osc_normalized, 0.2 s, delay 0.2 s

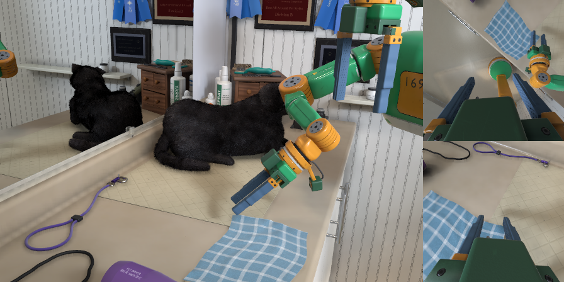R 463 -140 958, 67 -28 -69, -38 -92 0, 40. L 378 82 1228, 0 0 -100, 0 -100 0, 80. Camera 831 570 1357, -37 -87 -31, -92 38 3

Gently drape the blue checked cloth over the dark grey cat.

[0.006, 0.001, -0.071, -0.001, 0.009, 0.007, 0.00, 0.000, 0.000, 0.000, 0.000, 0.000, 0.000, -1.00]
